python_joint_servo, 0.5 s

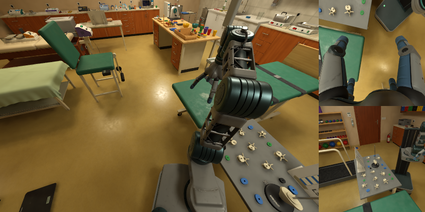R joints -12 14 0 86 -1 94 -91, 539 27 463, 0 0 -100, 0 100 0, 160, tips 0 -93 158, 93 0 158, 0 93 158, -93 0 158. Torso joints 592. Base. Head 14 49. Camera 15 183 860, 63 16 -76, 25 -97 0
arm.servo_j([-0.209, 0.238, -0.008, 1.501, -0.015, 1.649, -1.585])
arm.gripper.move(0.160)
arm.move_thumb(0.000, -0.093, 0.158)
arm.move_index(0.093, 0.000, 0.158)
arm.move_middle(0.000, 0.093, 0.158)
arm.move_ring(-0.093, 0.000, 0.158)
torso.move(0.592)
base.move(0.000, 0.000, 0.000)
head.move(0.253, 0.862)

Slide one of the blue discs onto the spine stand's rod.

arm.servo_j([-0.206, 0.237, -0.008, 1.500, -0.010, 1.649, -1.591])
base.move(0.031, -0.004, -0.268)
